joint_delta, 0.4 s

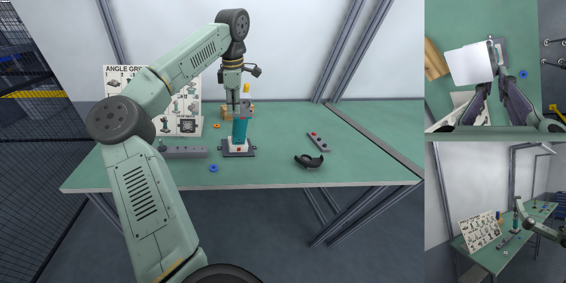R joints -48 113 69 80 69 104 52, 766 11 220, 11 -10 -99, -99 3 -11, 12. Torso joints 621. Base. Head 9 39. Camera 241 13 482, 77 12 -63, 15 -99 0

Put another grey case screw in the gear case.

R493502498487498510509500 B500500500
